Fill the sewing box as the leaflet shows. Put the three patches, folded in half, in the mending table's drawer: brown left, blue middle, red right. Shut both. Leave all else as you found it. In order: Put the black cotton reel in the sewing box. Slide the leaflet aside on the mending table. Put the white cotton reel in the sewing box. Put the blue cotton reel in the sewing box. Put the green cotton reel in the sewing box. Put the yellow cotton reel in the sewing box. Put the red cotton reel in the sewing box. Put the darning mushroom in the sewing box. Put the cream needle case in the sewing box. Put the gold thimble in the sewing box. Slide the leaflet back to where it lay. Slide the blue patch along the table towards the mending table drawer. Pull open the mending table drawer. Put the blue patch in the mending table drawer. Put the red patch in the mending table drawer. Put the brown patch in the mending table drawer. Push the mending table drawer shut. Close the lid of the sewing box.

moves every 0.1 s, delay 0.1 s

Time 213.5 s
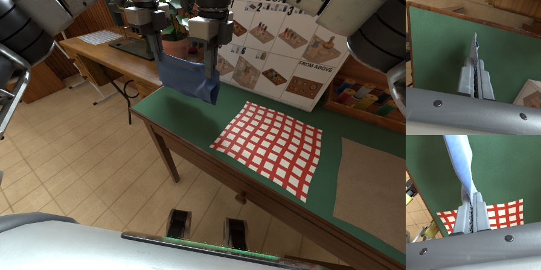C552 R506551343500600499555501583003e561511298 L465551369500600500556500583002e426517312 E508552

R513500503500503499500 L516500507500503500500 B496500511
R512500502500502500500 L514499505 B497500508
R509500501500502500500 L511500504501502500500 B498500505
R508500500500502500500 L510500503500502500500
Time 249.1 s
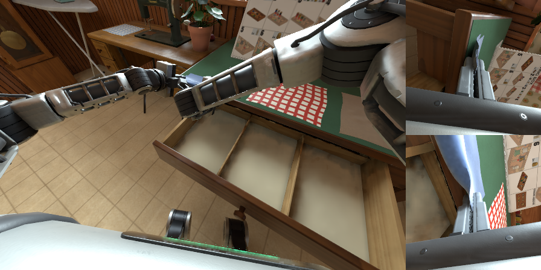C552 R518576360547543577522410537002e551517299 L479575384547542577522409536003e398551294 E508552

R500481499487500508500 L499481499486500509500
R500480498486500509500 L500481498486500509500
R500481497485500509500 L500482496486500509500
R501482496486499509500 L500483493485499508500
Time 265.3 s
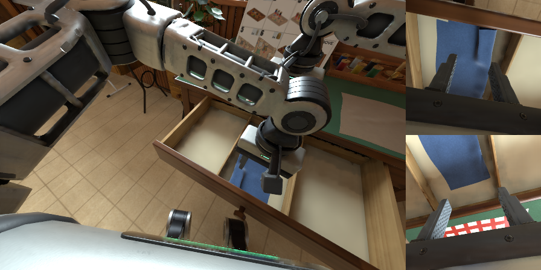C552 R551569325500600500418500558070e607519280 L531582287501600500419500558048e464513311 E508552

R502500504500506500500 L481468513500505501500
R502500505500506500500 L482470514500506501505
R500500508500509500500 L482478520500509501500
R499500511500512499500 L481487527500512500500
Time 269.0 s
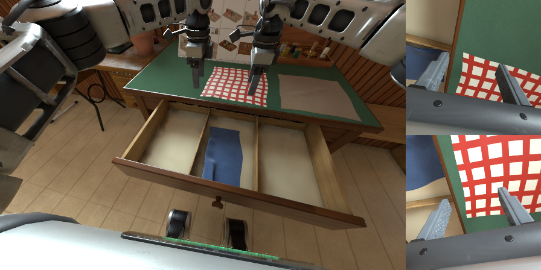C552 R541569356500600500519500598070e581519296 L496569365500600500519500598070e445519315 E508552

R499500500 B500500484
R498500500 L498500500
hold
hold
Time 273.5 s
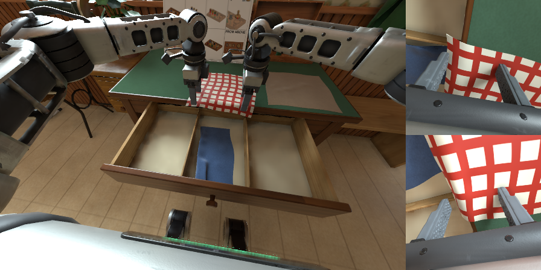C552 R537582351500600502519498598070e584525295 L493581358500600500519499598070e436525314 E508552

R498503489 L498502490
R498503489 L498502491
R498503491 L499501493
R499501494 L499499496
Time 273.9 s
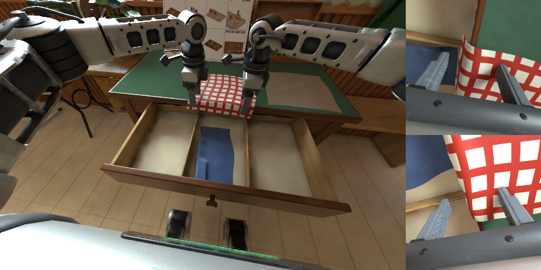C552 R537582348500600502519498598070e586524294 L493581355500600501519499598070e433525314 E508552

R500497496 L499495498
R500490499 L500489501
R501485504 L500485504
R502488510 L501489510
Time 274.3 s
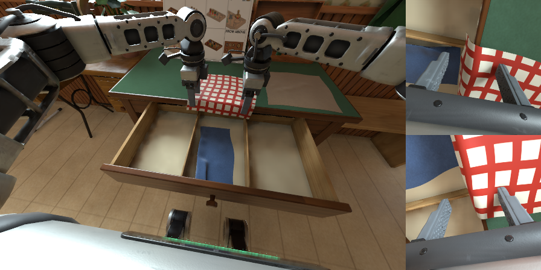C552 R536580346500600501519499598070e587524294 L493579354500600500519500598070e433524314 E508552

R503494516 L502494517
R503497519 L503498520
R503498520 L504499520
R503499521 L504499520
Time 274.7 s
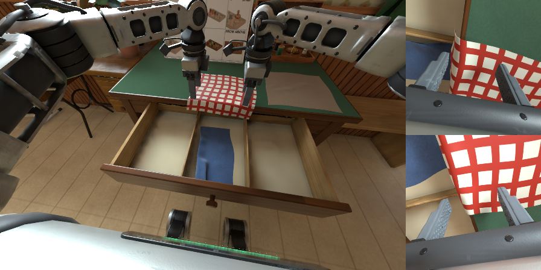C552 R538576352500600500519500598070e582522296 L493576361500600499519501598070e438523315 E508552

R503500521 L504499519
R503500519 L503499518
R503500516 L503499515
R502499511 L502499511
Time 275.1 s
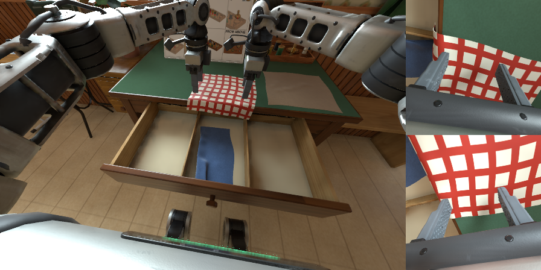C552 R539576361500600500519500598070e574523298 L495575369500600499519501598070e448523315 E508552

R501499507 L501500507
hold
hold
hold
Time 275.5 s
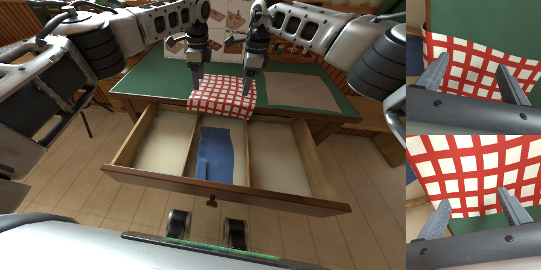C552 R540575365500600500519500598070e570523299 L495575372500600499519501598070e453524315 E508552

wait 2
R500500501
R499500502
R499500501
hold
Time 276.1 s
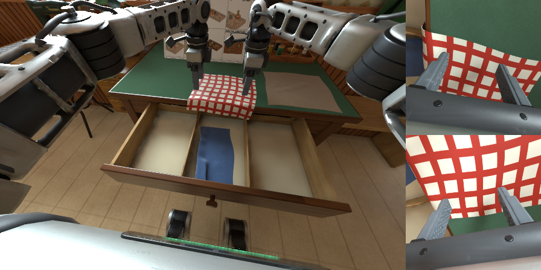C552 R539575365500600500519500598070e569523299 L495575372500600499519500598070e452524315 E508552

hold
R501503499500501500500 L501502501500501500500
R502506498500502500500 L502505502500502500500
R503509497500503500500 L504509501500503500500
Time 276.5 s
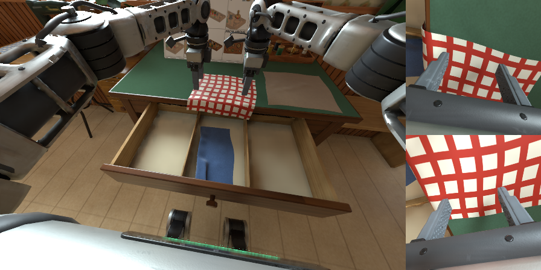C552 R540576365500600500520500598070e570524299 L496575373500600499520500598070e453524315 E508552

R503511496500503500500 L505512501500503500500
R502511497 L503512501
R501510499500501500500 L501510501
R500507500 L500507501
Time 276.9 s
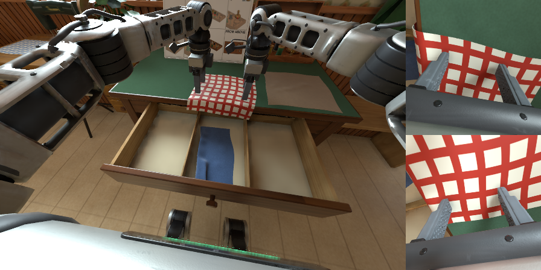C552 R540580364500600500523500597070e573525299 L497580373500600499523501597070e455526315 E508552

R501505500 L501505500
L501503500500501500500
hold
hold
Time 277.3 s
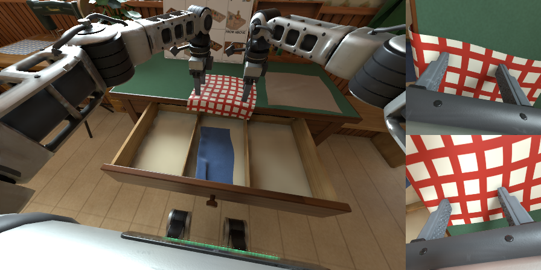C552 R541581364500600500523500597069e573526299 L497581373500600500523500597070e455527315 E508552

R500504500500500500490 L501503500500500500490
hold
hold
R501504501
R501504501500500500490 L500503501500500500490
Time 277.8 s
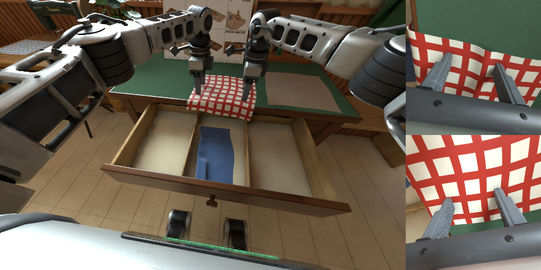C552 R540581364500600500523500597060e573526299 L497581373500600500523500597060e455527315 E508552

R501504501500500500490 L500503501500500500490
R501504501500500499496 L500503501500500500496
hold
hold
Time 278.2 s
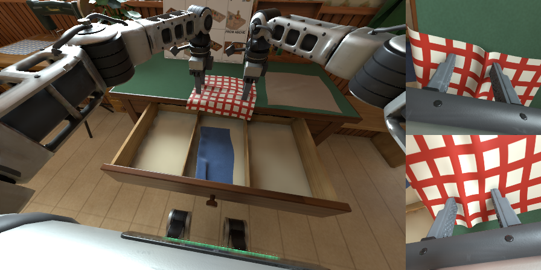C552 R541581364500600500523500597048e573526299 L497581373500600500523500597048e455527315 E508552

R501504501500500500500
R501504501500500500490 L500503500500500500490
R501504501500500500490 L500503500500500500490
R500504500500500500497 L500503501500500500497
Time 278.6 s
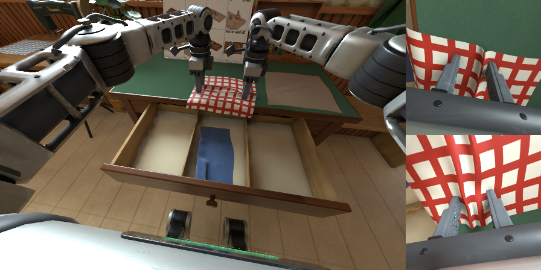C552 R541581364500600500523500597038e573526299 L497581373500600500523500597038e455527315 E508552

hold
hold
hold
R501504501500500500490 L500503500500500500490
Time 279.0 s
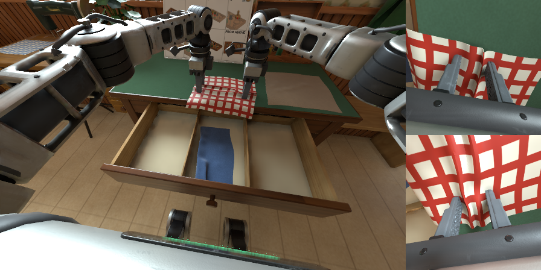C552 R541581364500600500523500597036e573526299 L497581373500600500523500597036e455527315 E508552

R501504501500500500490 L500503500500500500490
R501504501500500500496 L500503501499500500497
hold
L500503501500500500500
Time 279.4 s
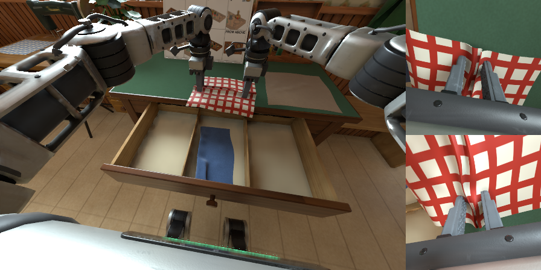C552 R541581364499600500523500597023e573526299 L497581373500600499523501597023e456527315 E508552

hold
R500504501500500499490 L500503500500500500490
L500503500500500500490
R501504501500500500497 L500503501500500500497
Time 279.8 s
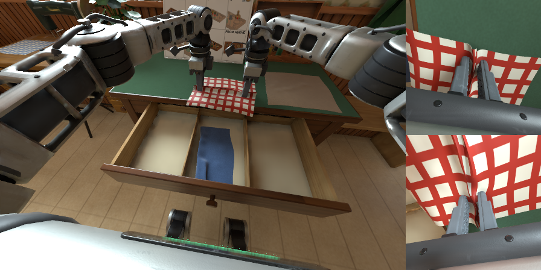C552 R540581364500600500523500597014e573526299 L497581373500600500523500597014e455527315 E508552

hold
L500503500
hold
R501504501500500500494 L500503500499500500494
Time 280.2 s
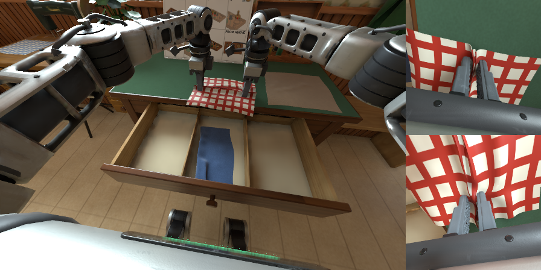C552 R541581364500600500523500597013e573526299 L497581373500600500523500597011e455527315 E508552

R501504501500500500494 L500503500499500500494
hold
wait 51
R501502501 L500500500
R501498500 L500496500
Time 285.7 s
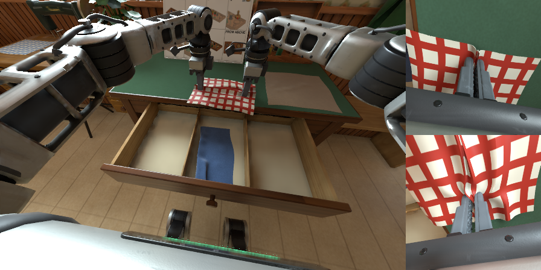C552 R540581364499600500523500597006e573526299 L497581373500600500523500597003e455527315 E508552

R501489500500500499495 L499488500
R501480499 L499480499e499485499
R500474499 L499476498e499484499
R500473498 L500473497
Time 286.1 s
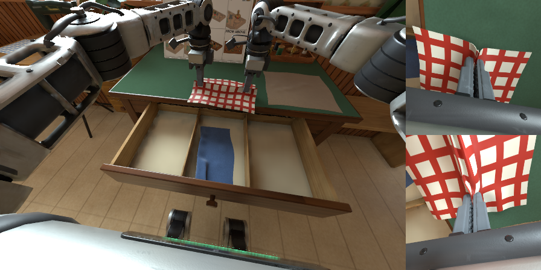C552 R541575363500600500523500597003e573523299 L497575373500600499523500597003e455524315 E508552

R500473497 L499473496
R500474495500499500500 L498473494500498500500
R501476492500497500500 L498476489500497500500
R502478490499496500500 L499478484500496501500
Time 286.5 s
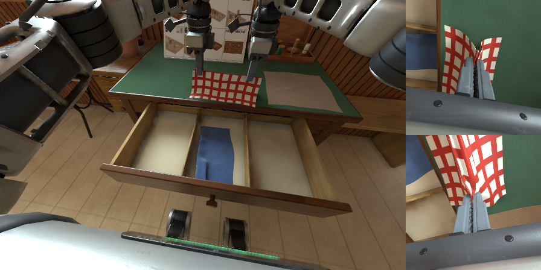C552 R540563362500600500522500598003e573518298 L497563370501600500521500598003e454518314 E508552

R502479489499495500500 L499480481500495501500
R501480489500494500500 L499480480500494500500
R501482490500495500500 L498482482500495500500
R500485491500496500500 L499485486499496500500
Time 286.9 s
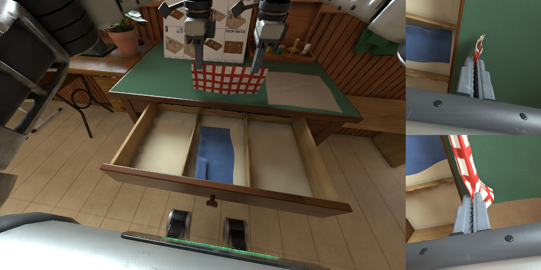C552 R541554357500600500514500599003e577513296 L497554362500600500514500599003e446513313 E508552

R500489494500497500500 L499490490499497500500
R501493496 L499494493500498500500
hold
hold
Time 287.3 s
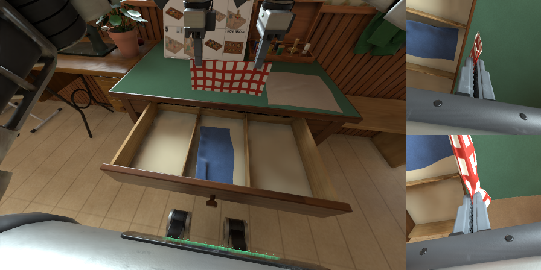C552 R541550354499600500511500599003e579510295 L497550358500600500510500599003e443511313 E508552

hold
R500500500
hold
hold
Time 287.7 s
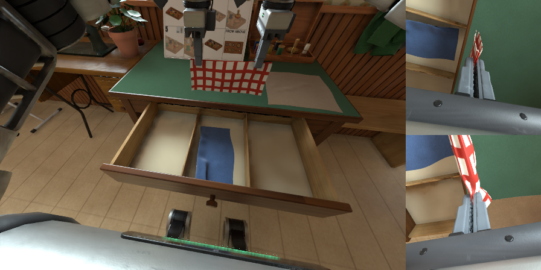C552 R541550354499600500511500599003e579510295 L497550358500600500510500599003e442511313 E508552

L500500500
hold
hold
hold
hold
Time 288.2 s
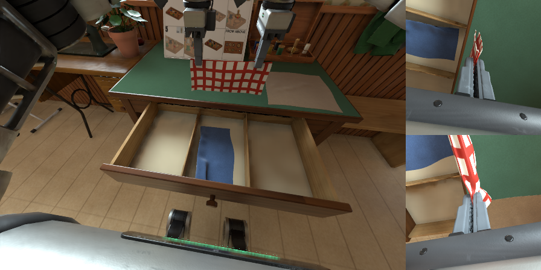C552 R541550354499600500511500599003e579510295 L497550358500600500510500599003e443511313 E508552

R501501500500498499500 L499500497500498500500e498496500
R501501500500495499500 L500500493500496500500
R502501499500492500500 L500501487500492500500
R503501498500488500500 L502501481500488500500
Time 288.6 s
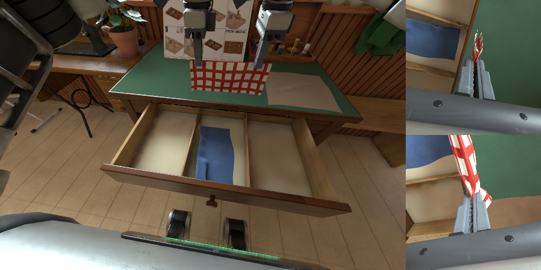C552 R541550354500600500506500600003e579511295 L497550356500600500506500600003e440510312 E508552

R503500498500485500500 L503501475500485500500
R502500498500484500500 L504500471499484500500
R501501498500483500500 L505500471499483500500
R501502498500483500500 L506500471500483501500e493494497
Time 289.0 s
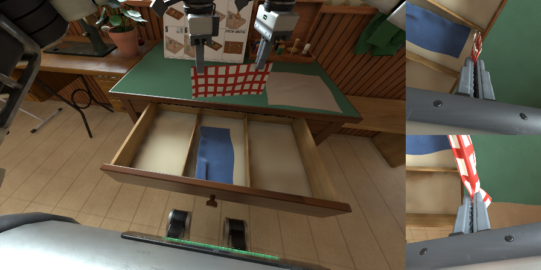C552 R542550353500600500486500599003e581511294 L498550347501600500487500599003e436510312 E508552

R500501498500483500500 L507501472500483501500e495493497
R499500497500483500500 L508501473499483500500e498495498
R499501497500483499500 L509501473499483500500e500497499
R498501497500483499500 L509501472499483500500e501496499
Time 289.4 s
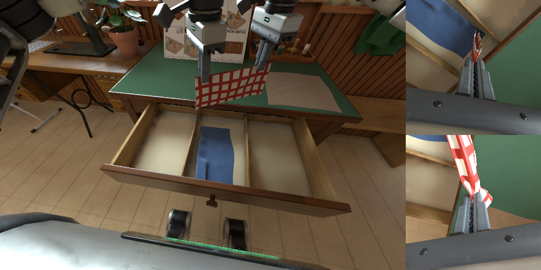C552 R542551352500600500461500592003e582512294 L501551334500600500461500592003e434507311 E508552

R497501497500483500500 L509501473499483500500e501493498
R497501498500483500500 L510501475500483500500e504495499
R496501500500484500500 L511500478500483500500e507495499
R495501501500484500500 L512500481499483500500e509494499
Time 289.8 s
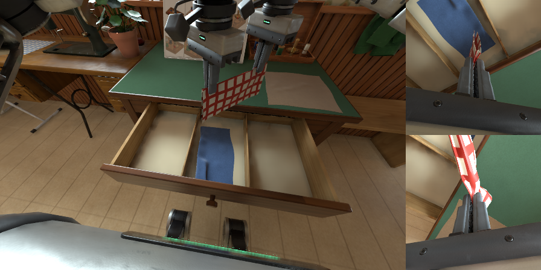C552 R541551351500600500439500579003e582512294 L506551323500600500439500579003e435505310 E508552

R495501502500483500500 L514501483499483500500
R495501504500483500500 L515501484500483500500
R494501504500483500500 L515500487500483500500
R494500504501483499500 L515500488499483500500
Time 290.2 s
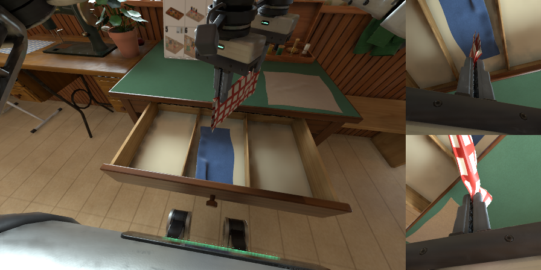C552 R538552352499600499421500561003e580512295 L512551316500600500420500561003e440502310 E508552

R493500503501483499500 L516501489499483500500
R492501502501483500500 L516501490500483500500
R492501501500483500500 L516501490500483500500
R492501501500483500500 L517501491499483500500
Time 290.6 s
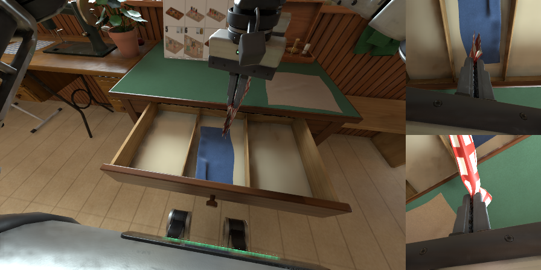C552 R535552353500600500406500535003e576513296 L519552310500600500406500535003e448500309 E508552

R491501500500483500500 L518500492499483500500e517493496
R491500499501483500500 L518500492500483499500e517492495
R491500498501483500500 L518500492500483499500e516494495
R490500498500484500500 L518501494500483500500
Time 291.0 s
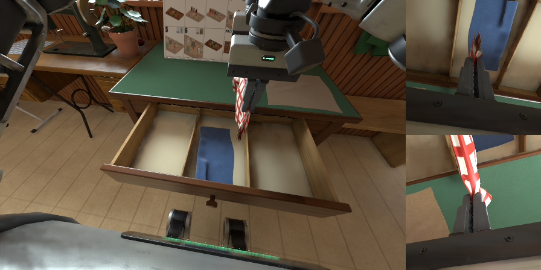C552 R531552352500600500401500513003e574513297 L526552308500600500401500513003e453498308 E508552

R490500496500484500500 L518501495499483500500
R490500495501483500500 L518501496499484499500
R491500495501485501500 L517501497500485499500
R492501495500487501500 L514501498500487500500
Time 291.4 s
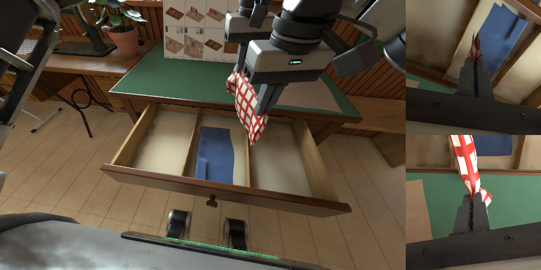C552 R527552350501600500401501487003e573513297 L533552306500600500401500487003e461496306 E508552

R495501496500491500500 L510500498500491500500
R496500498500494500500 L507499499500495499500
hold
hold
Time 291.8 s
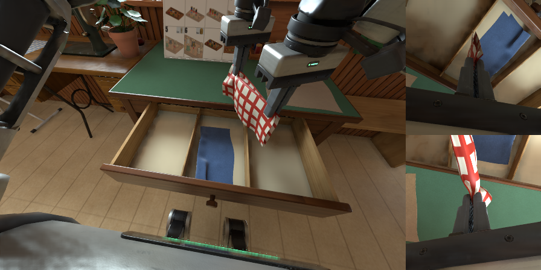C552 R525553348501600500404500473003e573513297 L537552305500600501404500473003e465496305 E508552

L501500499499500500500
R499500500
hold
hold
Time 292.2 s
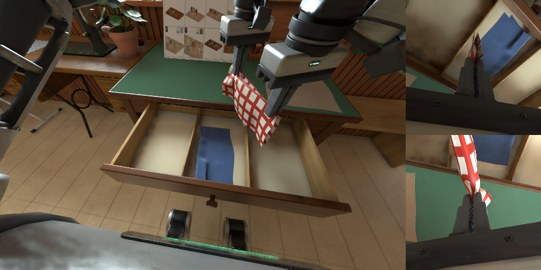C552 R525553348500600499404500472003e573513297 L538552305500600500404500472003e466496305 E508552

L501500500 B500500493
B500500479
B500500464
R501500501 L502500499 B500500450
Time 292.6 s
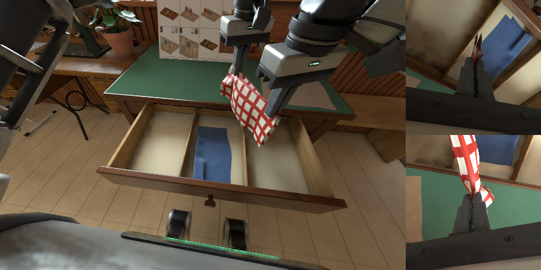C552 R525553348500600499404500472003e572513298 L538552305500600500404500472003e464496304 E508552

B500500440
R501500500 B500500434
B500500431
B500500432
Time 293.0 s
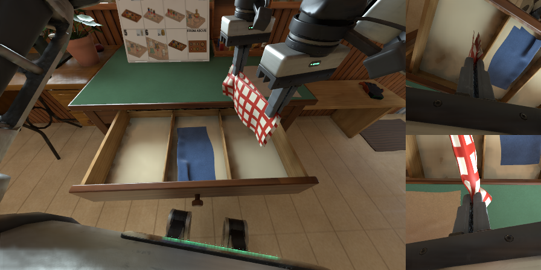C552 R525553348500600499404500472003e571513299 L538552305500600500404500472003e464496304 E508552

B500500438
B500500448
B500500460
B500500474
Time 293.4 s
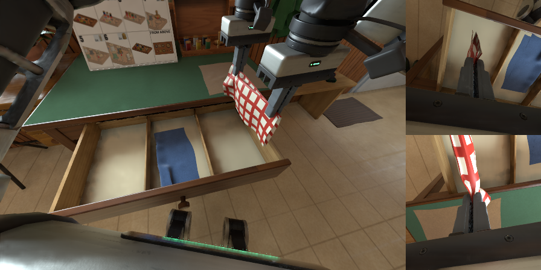C552 R525553348500600500404500472003e572513298 L538552305500600500404500472003e464496304 E508552

R498499501 B500500489
L499500500
hold
R499500501
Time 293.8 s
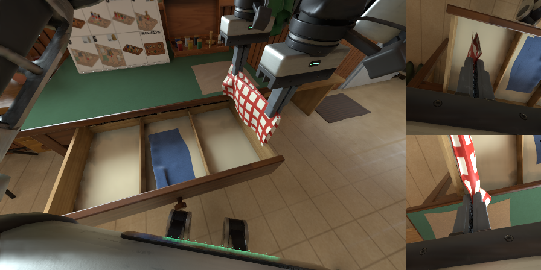C552 R525553348500600499404500472003e573513297 L538552305500600500404500472003e466496305 E508552

hold
hold
R500500500500500500500 L500500500500500500500
hold
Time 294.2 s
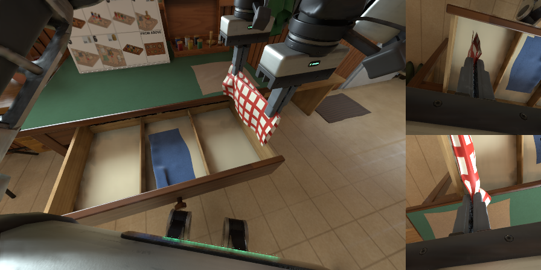C552 R525553348500600499404500472003e573513297 L538552305500600500404500472003e466496305 E508552

hold
hold
hold
hold
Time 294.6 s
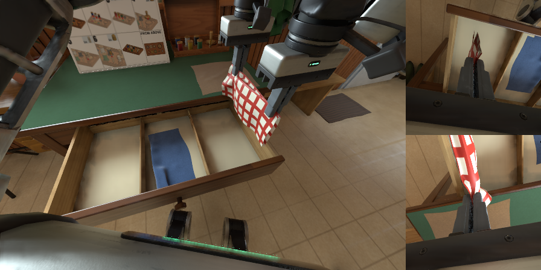C552 R525553348500600499404500472003e573513297 L538552305500600500404500472003e466496305 E508552

hold
hold
hold
R501502501 L501503500500500499500
R502505501501500499500 L502506500
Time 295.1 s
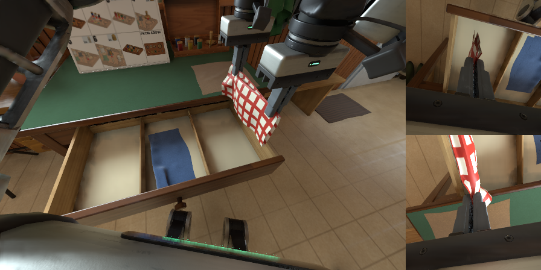C552 R525553348500600499404500472003e573513297 L538553305500600500404500472003e465496305 E508552

R503510502502500497500 L504511501500501497500
R505515502502500496500 L506516501501501495500
R507519503502500495500 L506520501501500495500
R508522503502500494500 L507522501502499494500
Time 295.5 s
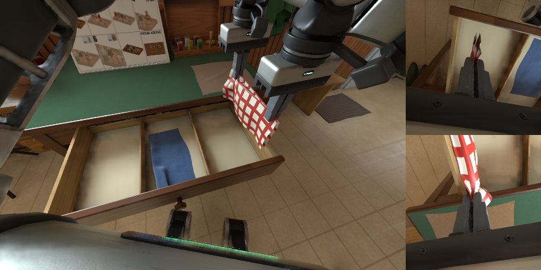C552 R527557349504600501404504471003e574515297 L539557306505600501404505473003e465499306 E508552

R508523503502500494500 L508522501502500493500
R507523503502500494500 L509522501501500493500
R507523502502500494500 L509523501501500494500
R507523502502500494500 L509523501502500494500e500509503
